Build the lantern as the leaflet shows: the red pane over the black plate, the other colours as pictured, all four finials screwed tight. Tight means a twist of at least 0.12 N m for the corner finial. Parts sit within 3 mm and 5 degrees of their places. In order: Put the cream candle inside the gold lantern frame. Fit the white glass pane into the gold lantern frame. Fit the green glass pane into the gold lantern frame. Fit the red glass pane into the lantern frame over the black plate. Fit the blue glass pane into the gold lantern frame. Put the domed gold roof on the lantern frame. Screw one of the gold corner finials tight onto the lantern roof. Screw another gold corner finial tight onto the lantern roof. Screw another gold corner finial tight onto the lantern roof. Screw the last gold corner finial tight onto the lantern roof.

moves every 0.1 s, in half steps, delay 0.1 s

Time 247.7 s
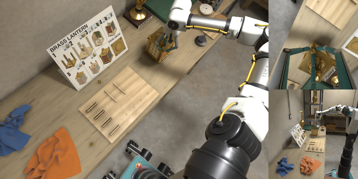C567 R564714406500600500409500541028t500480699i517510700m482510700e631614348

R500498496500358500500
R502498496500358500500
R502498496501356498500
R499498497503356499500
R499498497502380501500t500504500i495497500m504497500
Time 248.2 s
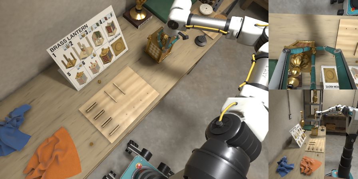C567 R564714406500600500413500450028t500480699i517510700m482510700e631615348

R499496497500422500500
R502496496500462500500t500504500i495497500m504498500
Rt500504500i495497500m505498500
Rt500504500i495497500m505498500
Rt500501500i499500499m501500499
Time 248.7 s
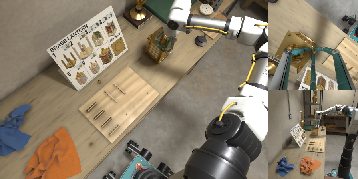C567 R564714406500600500436500423016t500485700i512507701m487507700e631615348

Rt500504499i492496497m507496497
Rt500510496i486492494m514492494
R499496497500508500500t500515494i479488491m521488491
R499496497500540500500t500523491i470483485m531482485
R499496497500580500500t500523490i468482483m533481483
R499496497500608500500t500523490i467483483
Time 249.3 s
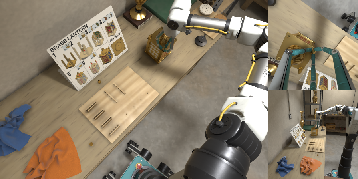C567 R564715406500600500418500443012t500488698i511504699m489508699e631615348

R499496497500620500500i467485483m531480483
R499494497500622500500i466485483m531479483
R499494497500624500500
R499494497500624500500i465486483m530478484
R501494498500618500500
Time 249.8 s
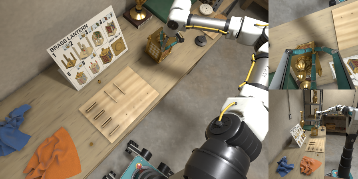C567 R563715406500600499402500520012t500488698i511504699m489508699e631615348

R501494498501584498500
hold
hold
Ri465487483
R502494496502500501500
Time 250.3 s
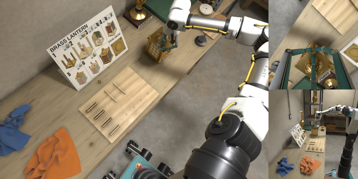C567 R563715406500600499416501554012t500488698i511505699m489508699e631615348

hold
hold
hold
R501494498500512500500
R501494498500532500500t500522491i465488483m530478483
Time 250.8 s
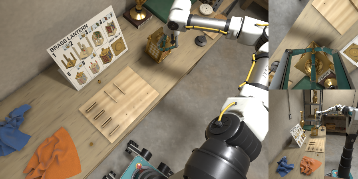C567 R563715405500600500417500555012t500488698i511505699m488507699e631614348

R501494498500552500500
R501494498500564500500
R503494499500564500500
R503494499500558500500
R503494499500550500500i467485483m533481483
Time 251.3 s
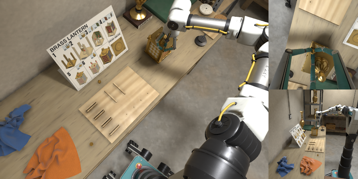C567 R563715405500600500449500586012t500488698i509507699m487506699e631614348

R503494499500546500500
R504494497501546498500
R504494497501546498500
R504494497500544500500
R504494497500544500500
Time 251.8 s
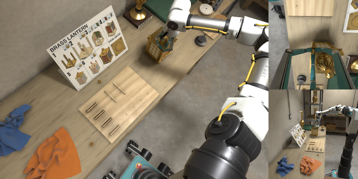C567 R563715406500600500476500597012t500488698i509507699m487506699e631614348

R504494497500544500500
R504494497500544500500
R504494497500544500500
R504494497500546500500m533482483
R504494496500546500500
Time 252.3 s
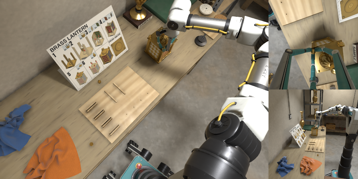C567 R563715406500600500508500600012t500488698i510506699m488507699e631614348

R504494497500546500500
R504494497500544500500i465488483m532479482
R504494497498544499500
R504494497498544499500
R504494496500546500500
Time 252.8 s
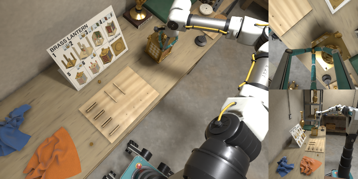C567 R563715406500600500539501592012t500488698i511505699m489508699e631615348

R503494495501546498500i463490483m531478483
R503494495501546498500
R502494496500544500500i462491483m530476483
R504494497500544500500
R504494496500540500500
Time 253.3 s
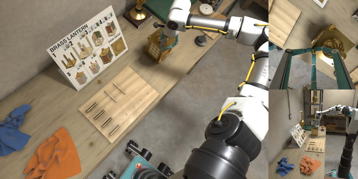C567 R563715406500600500567500575012t500488698i512504699m490509699e631614348

R503494495500532500500t500521492i462493483m530474483
R503494495500522500500
R502494496500518500500i460495483m527473483
R500496496500500500500
hold
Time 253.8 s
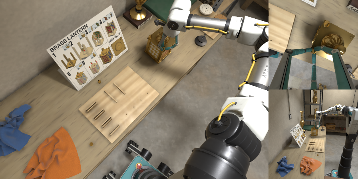C567 R563715406500600500578500563012t500488698i512503699m490509699e631614348

Ri460496483m526472483
hold
hold
R502496496500498500500i460497483m526471483
R502496496500488500500
R502496496500478500500t500516494i471492488m521478488
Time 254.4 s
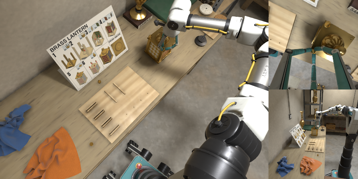C567 R563715406500600500574500567012t500488698i511505699m490508699e631614348

R501496494500480500500t500506498i489498497m507493497
R497496496502486501500t500501500i513495504m499502501
Rt500499500i519499506m499507501
Rt500499499i519499505m498507500
Rt500498500i520500505m499505500
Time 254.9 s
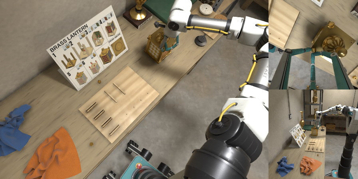C567 R564714405500600500567500574015t500485698i494509694m486507699e631614347

R495498502t500495500i525503505m497505500
Rt500493501i531504506m497503500
Rt500495501i535505507m497501500
Rt500500501i527499507m500498500
R502498496t500502500i494495499m503497499
